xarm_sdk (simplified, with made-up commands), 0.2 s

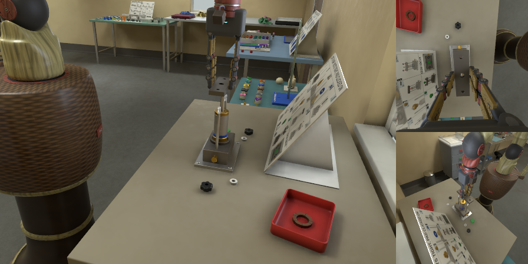R 586 -135 1032, -1 0 -100, -96 28 1, 39. Base. Camera 495 -913 1263, 4 89 -44, 100 -3 3
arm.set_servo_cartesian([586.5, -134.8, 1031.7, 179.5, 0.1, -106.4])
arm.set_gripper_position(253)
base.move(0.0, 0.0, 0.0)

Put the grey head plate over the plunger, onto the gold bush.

arm.set_servo_cartesian([595.4, -136.9, 1026.3, 180.0, 0.1, -106.4])
arm.set_gripper_position(183)
base.move(0.1, -0.1, 0.0)
